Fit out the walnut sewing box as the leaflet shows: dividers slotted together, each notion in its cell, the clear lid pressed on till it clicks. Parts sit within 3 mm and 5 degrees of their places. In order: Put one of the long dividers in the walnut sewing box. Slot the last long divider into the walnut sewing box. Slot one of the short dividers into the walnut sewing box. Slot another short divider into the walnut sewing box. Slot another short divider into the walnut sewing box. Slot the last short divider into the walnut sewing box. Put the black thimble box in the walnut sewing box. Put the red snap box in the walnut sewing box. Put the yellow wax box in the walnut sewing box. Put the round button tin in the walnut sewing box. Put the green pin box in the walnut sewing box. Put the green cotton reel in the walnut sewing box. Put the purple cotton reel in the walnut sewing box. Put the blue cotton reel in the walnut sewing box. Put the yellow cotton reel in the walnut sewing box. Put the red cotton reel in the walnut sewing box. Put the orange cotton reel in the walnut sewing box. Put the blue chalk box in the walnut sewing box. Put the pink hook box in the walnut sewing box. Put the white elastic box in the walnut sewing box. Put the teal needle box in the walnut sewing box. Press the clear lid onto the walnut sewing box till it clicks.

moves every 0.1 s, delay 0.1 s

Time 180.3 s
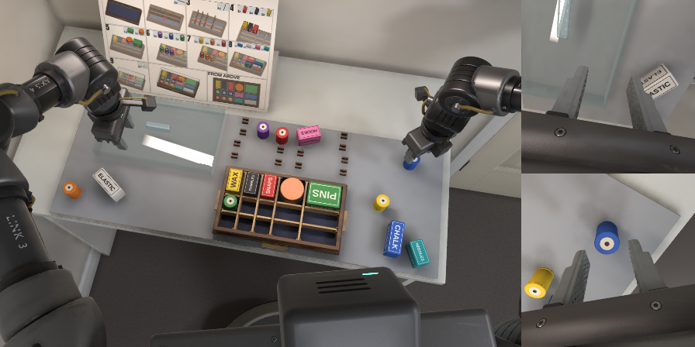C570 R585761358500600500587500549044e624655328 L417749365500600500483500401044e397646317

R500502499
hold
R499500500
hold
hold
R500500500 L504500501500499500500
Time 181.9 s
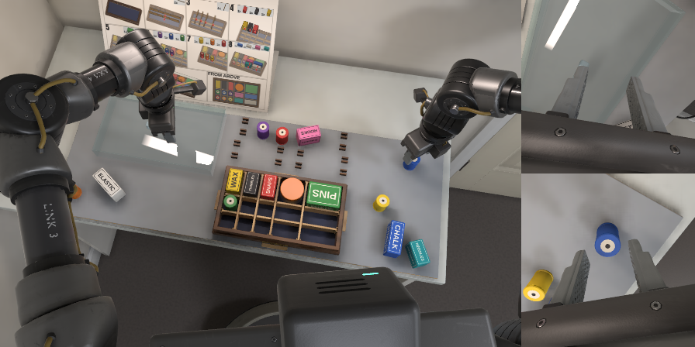C570 R585762358500600500587500549044e623656329 L445751370500600499510499401044e415651326

L540503507500488500500
L541503507500488500500
L542502508500488500500
R501500500 L542502508501489500500
L542502508501489500500
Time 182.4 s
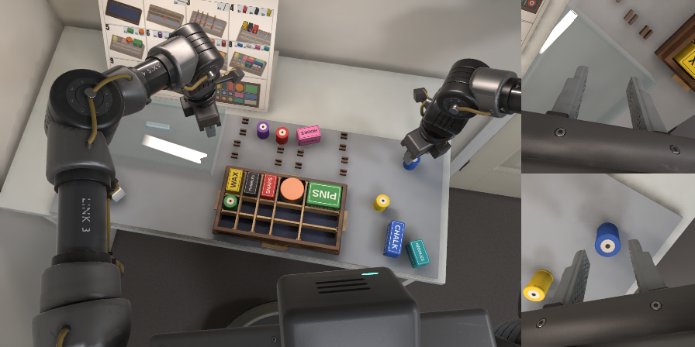C570 R585762358500600500587500549044e623656329 L466752374500600499531499405044e433655330

L541502508500488500500
L540502507500488500500
R499500500 L537504506500489500500
L533505506501490500500
L525507505501493500500
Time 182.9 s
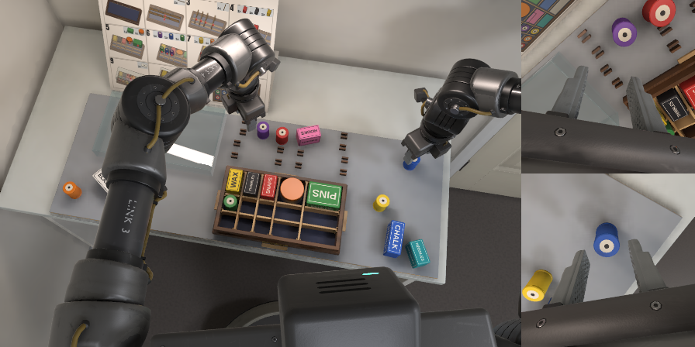C570 R585763358500600500587500549044e623656329 L487753378500600499550499414044e456661330

L517509503500495500500
L508513502
L503515500
R500499499 L501514500
L500511500
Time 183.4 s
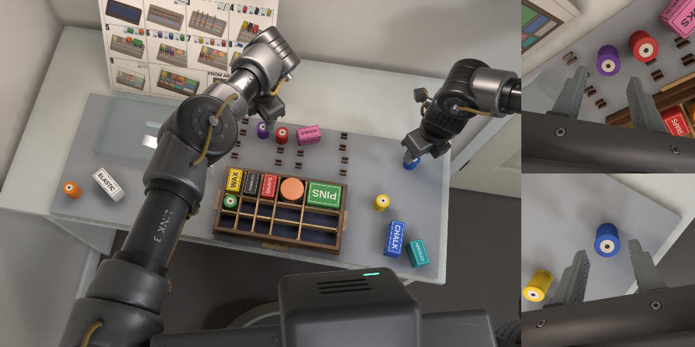C570 R585763358500600500587500549044e623656329 L495759380500600499557499418044e471668327

L500508500
L500505500
L500503500
R500500500
hold
